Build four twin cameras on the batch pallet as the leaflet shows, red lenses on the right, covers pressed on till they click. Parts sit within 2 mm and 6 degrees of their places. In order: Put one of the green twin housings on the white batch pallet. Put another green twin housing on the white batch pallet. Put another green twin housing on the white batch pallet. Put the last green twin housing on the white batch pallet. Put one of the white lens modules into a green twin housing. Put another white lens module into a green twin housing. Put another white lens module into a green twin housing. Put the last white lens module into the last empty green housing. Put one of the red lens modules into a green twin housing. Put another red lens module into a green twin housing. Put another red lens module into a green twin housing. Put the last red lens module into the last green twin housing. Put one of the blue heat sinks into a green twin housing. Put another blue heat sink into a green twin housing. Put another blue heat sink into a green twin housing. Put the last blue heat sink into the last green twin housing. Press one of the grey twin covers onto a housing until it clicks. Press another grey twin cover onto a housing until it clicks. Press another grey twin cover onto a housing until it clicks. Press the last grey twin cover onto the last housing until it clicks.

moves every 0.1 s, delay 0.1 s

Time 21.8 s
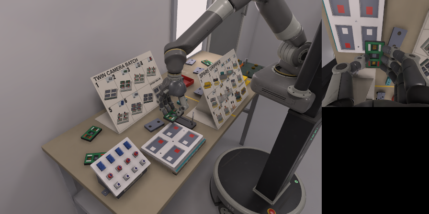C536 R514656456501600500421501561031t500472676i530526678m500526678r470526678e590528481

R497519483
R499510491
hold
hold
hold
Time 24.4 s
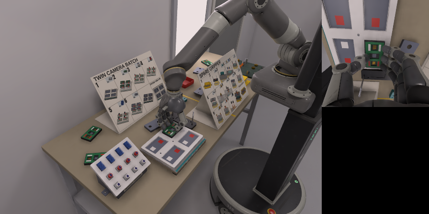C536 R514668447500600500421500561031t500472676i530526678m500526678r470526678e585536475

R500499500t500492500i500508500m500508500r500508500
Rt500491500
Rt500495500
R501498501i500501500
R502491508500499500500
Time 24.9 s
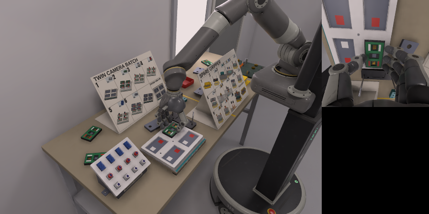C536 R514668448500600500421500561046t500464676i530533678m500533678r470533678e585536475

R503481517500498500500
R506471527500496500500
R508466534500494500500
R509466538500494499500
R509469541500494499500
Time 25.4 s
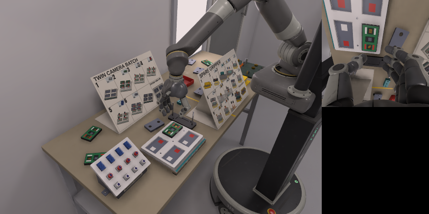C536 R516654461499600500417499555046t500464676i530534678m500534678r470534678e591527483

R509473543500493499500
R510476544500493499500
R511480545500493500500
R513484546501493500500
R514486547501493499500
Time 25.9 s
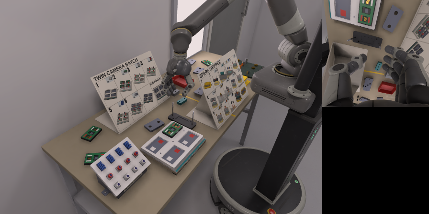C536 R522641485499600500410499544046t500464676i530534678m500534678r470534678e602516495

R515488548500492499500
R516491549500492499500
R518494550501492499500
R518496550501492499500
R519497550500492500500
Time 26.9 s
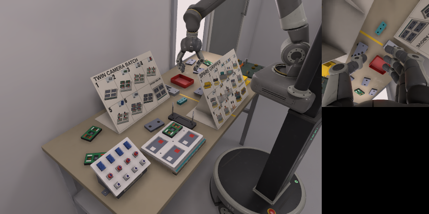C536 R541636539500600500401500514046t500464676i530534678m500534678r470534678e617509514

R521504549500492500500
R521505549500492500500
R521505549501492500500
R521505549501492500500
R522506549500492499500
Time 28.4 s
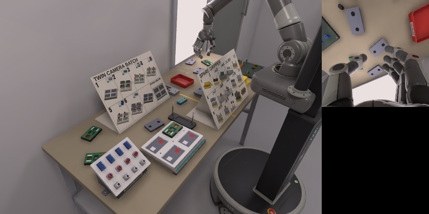C536 R576649620500600500406500467046t500464676i530534678m500534678r470534678e624523552

R520518546501492500500
R521519545501493500500
R519520542501493500500
R517520538501493500500
R514517531501495500500
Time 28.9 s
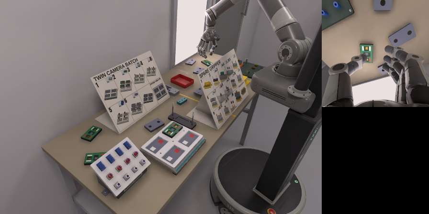C536 R587659644500600500411500453046t500464676i530534678m500534678r470534678e627537569

R510512522501497500500
R505506511501498500500
hold
hold
hold
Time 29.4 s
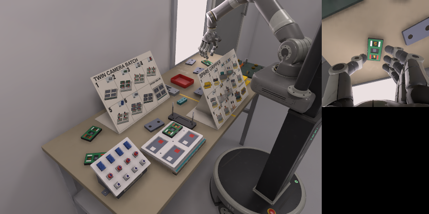C536 R590664652500600500414500449046t500464676i530534678m500534678r470534678e628545576

hold
R500512501500503501500
R500522501500505501500
R501524501e494513506
R500518501500501500500
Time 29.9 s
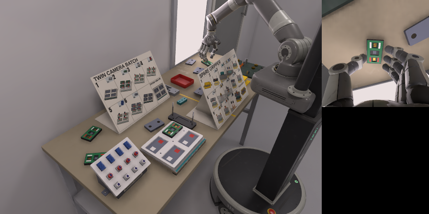C536 R590670653500600500412500453046t500464676i530534678m500534678r470534678e628548577

R500513499
R500509500
hold
hold
hold
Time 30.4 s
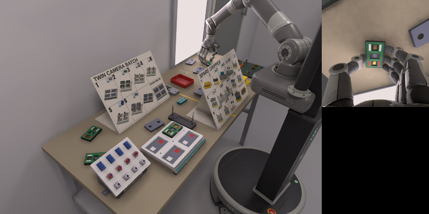C536 R590675653500600500411500454046t500464676i530534678m500534678r470534678e626552578

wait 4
R501501499
hold
hold
hold
Rt500508500i500492500m500491500r500491500
Rt500512500i500488500m500488500r500488500
Rt500505500i500497500m500497500r500497500
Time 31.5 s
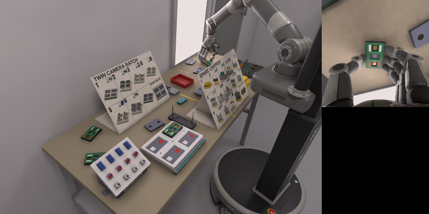C536 R590675653500600500411500454046t500464676i530534678m500534678r470534678e626551578

Rt500504499i500499499m500498499r500498499
Rt500507498i500497499m500496499r500497499
Rt500510497i500494499m500493498r500494498
Rm500494499r500494499
hold
R500499500
hold
R500496500
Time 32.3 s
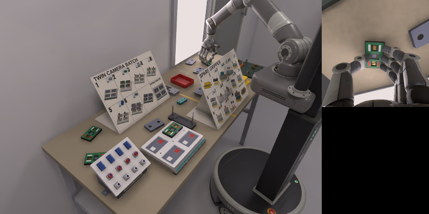C536 R590675652500600500411500454031t500472676i530526678m500526678r470526678e626551578

R500490500
R500485500
R500482500
R500485500
hold
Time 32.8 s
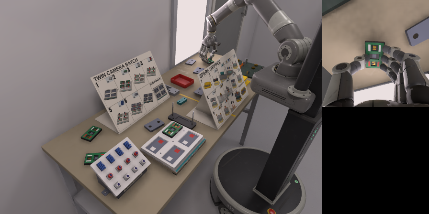C536 R590669653500600500411500453031t500472676i530526678m500526678r470526678e627548577

hold
hold
hold
R498488497500502500500
R495475492500504500500
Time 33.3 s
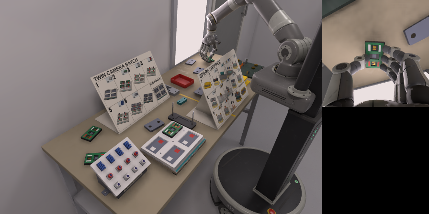C536 R590668652500600500411500454031t500472676i530526678m500526678r470526678e627547576

R491465483500507500500
R488462474500509500500
R483464467500509500500
R480470462499509499500
R478476458499510499500
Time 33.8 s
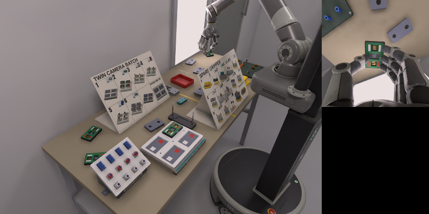C536 R585651642499600501406499466031t500472676i530526678m500526678r470526678e626533565

R478481456499510500500
R478484454499509500500
R477486454499509499500
R476489454499509499500
R476491454500508500500
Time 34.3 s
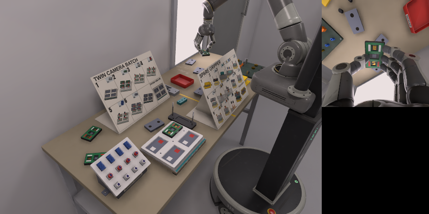C536 R573640617500600500401500483031t500472676i530526678m500526678r470526678e623520549

R477492453500508500500
R477493453499508500500
R476495453499508500500
R476496453499508500500
R476496452499508500500
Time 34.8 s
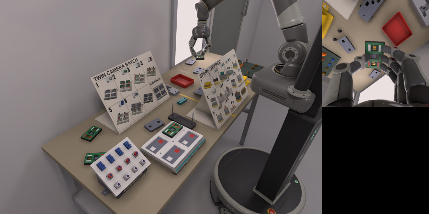C536 R560636591500600501400500499031t500472676i530526678m500526678r470526678e621514534

R477496452499508500500
R478497453500508500500
R478498452500507500500
R478498452499507500500
R478498452499508500500
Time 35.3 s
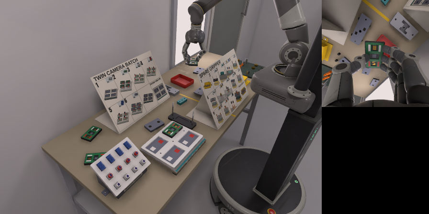C536 R548634565500600501401500515031t500472676i530526678m500526678r470526678e619511523

R478499452500508500500
R479500451500507500500
R480500451499507500500
R480500451499507501500
R481501451500507501500
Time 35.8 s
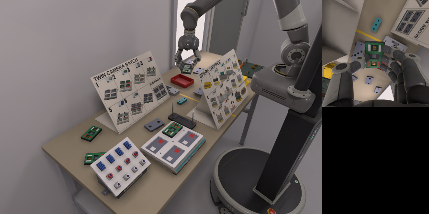C536 R536634538500600500404500529031t500472676i530526678m500526678r470526678e615510514

R482501450500507500500
R483502450499507500500
R484503450499507500500
R486504450500506501500
R489505449500506501500
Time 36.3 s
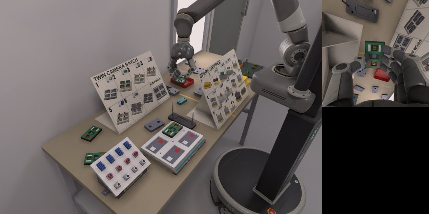C536 R526635510500600500409500542031t500472676i530526678m500526678r470526678e609512506

R491505449500506501500
R493506450499505500500
R497508451499505500500e491506478
R499509452500505500500
R503511451500504501500
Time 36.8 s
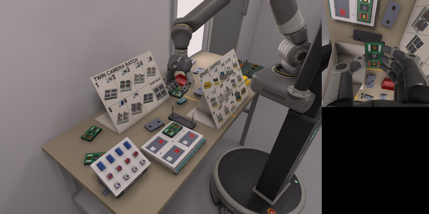C536 R522639483500600500415500552031t500472676i530526678m500526678r470526678e604515495

R505514451500503501500
R507517452500503500500
R508520454499503500500
R509524456499503501500
R511526458
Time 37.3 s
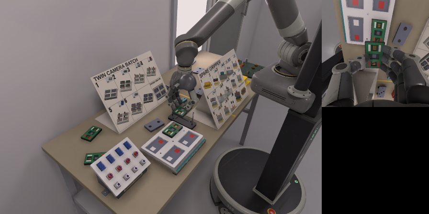C536 R525648456500600500418500558031t500472676i530526678m500526678r470526678e600519483

R510528460500502500500
R509528465
R508524474499502500500
R506517482
R503508491
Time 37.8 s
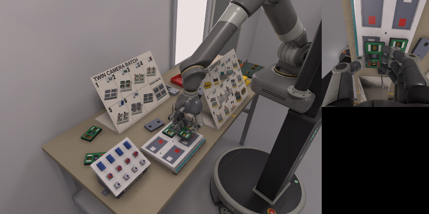C536 R530661437500600500420500561031t500472676i530526678m500526678r470526678e595527471

R501502497
hold
hold
hold
hold
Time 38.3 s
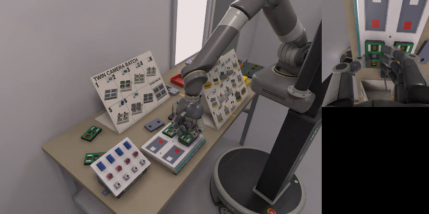C536 R531665433500600500421500561031t500472676i530526678m500526678r470526678e594528470

hold
R500500501
R499500501
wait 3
R501502500501500500500
R502504500
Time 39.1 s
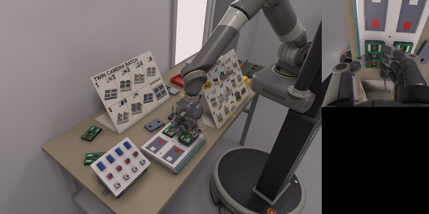C536 R531665433500600500421500561031t500472676i530526678m500526678r470526678e594528470

R501505500
R501505500
R500505500
R500504500
hold
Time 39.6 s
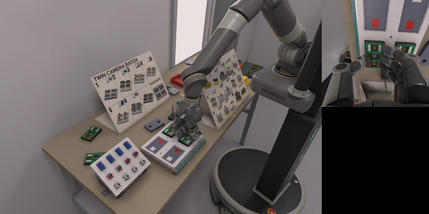C536 R531668433500600500421500561031t500472676i530526678m500526678r470526678e593530469

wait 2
Rt500508498i500496499m500496499r500496499
Rt500502499i500501499m500501499r500501499
R500499500t500495500i500506500m500506500r500506500
Rt500492500i500508500m500508500r500508500
hold
R501500500
R501498500
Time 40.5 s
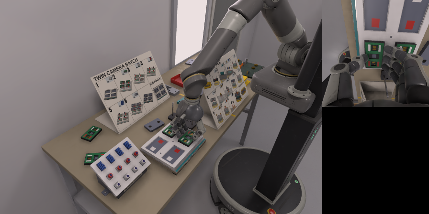C536 R531668433500600500421500561043t500466676i530532678m500532678r470532678e593530469

R500488500
R500477498500497500500
R499464493500489500500
R498454487500482500500
R498451483500479500500
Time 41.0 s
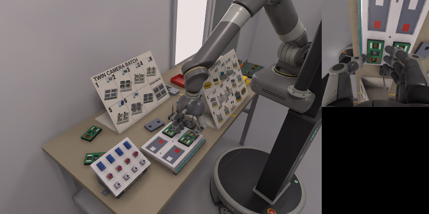C536 R531658432500600500417500555047t500464676i530534678m500534678r470534678e596525471

R498454483500478499500
R498462485500483499500
R498473489501490500500
R500487494501495500500
R500496498
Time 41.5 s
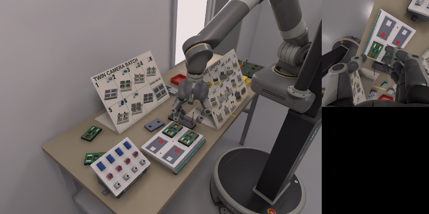C536 R530636424499600500403499525047t500464676i530534678m500534678r470534678e602520473

hold
hold
hold
B500500499
B500500496
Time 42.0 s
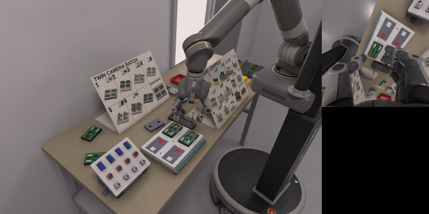C536 R530635424500600501403499524047t500464676i530534678m500534678r470534678e602520473

B500500489
B500500481
B500500474
B500500467
B500500460
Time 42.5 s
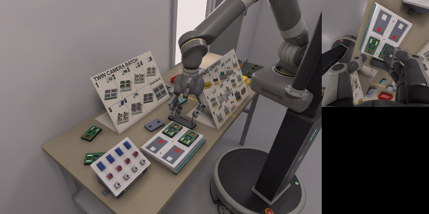C536 R526635433500600501405499530047t500464676i530534678m500534678r470534678e602520476

R500500501 B500500453
B500500447
B500500442
R500499501 B500500437
B500500432
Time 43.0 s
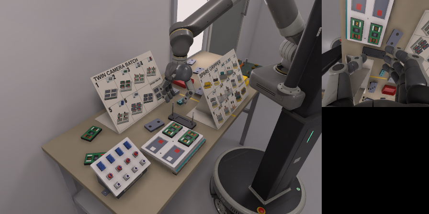C536 R518635461500600501412499548047t500464676i530534678m500534678r470534678e601520489

B500500427
B500500424
B500500421
B500500420
R501500501 B500500418
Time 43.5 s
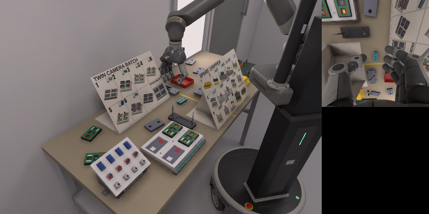C536 R517635505500600501430499571047t500464676i530534678m500534678r470534678e604520507

B500500417
B499500417
B499500419
B500500420
B500500422
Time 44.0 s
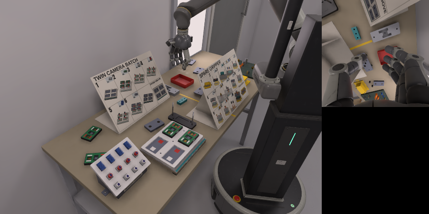C536 R531635551500600501455499589047t500464676i530534678m500534678r470534678e614520526

R500500500 B500500424
B500500427
B500500432
B500500437
B500500443
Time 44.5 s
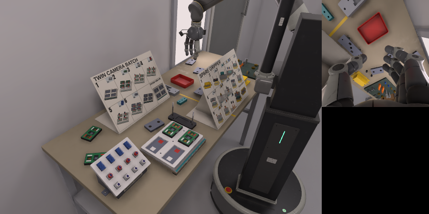C536 R551635583500600501479500598047t500464676i530534678m500534678r470534678e627520539

B500500448
B500500454
R500500499 B500500461
R499499499 B500500468
R499499499 B500500475
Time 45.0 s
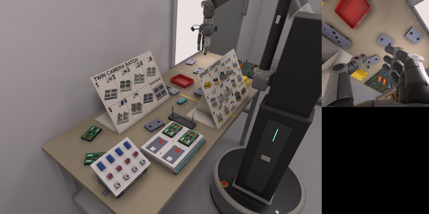C536 R573635604500600500499500600047t500464676i530534678m500534678r470534678e638520546

B500500483
R499500499 B500500490
R499500499 B499500497
B494500500
B487500501
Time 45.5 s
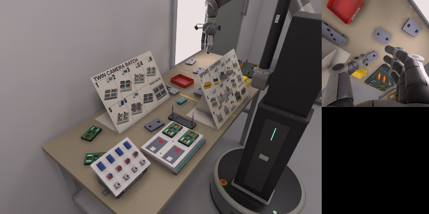C536 R578635608500600500504500600047t500464676i530534678m500534678r470534678e641520547

R500500499500500500500 B479500500
B471500500
B465500500
R499499499 B458500500
B452500499
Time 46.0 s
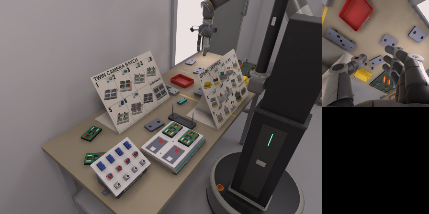C536 R569635596500600500504500600047t500464676i530534678m500534678r470534678e633520537

B446500499
B442500500
B438500500
B435500500
B431500500
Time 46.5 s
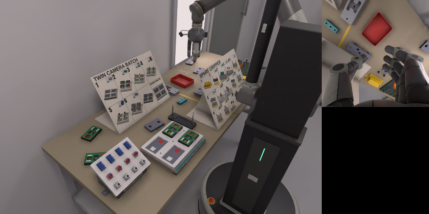C536 R551635575500600500504500600047t500464676i530534678m500534678r470534678e615520514

B430500500
B429500500
B430500501
B431500501
B432500500
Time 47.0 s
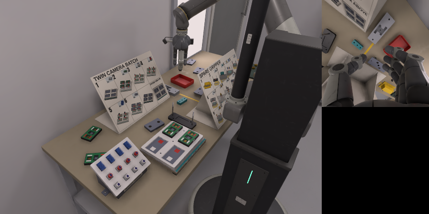C536 R525635541500600500504500600047t500464676i530534678m500534678r470534678e591520483

B435500500
B439500500
B443500500
B447500500
B453500500
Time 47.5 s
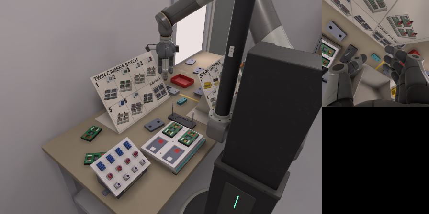C536 R504635515500600500504500600047t500464676i530534678m500534678r470534678e569520456

B460500500
B466500500
B473500500
B481500500
B489500501
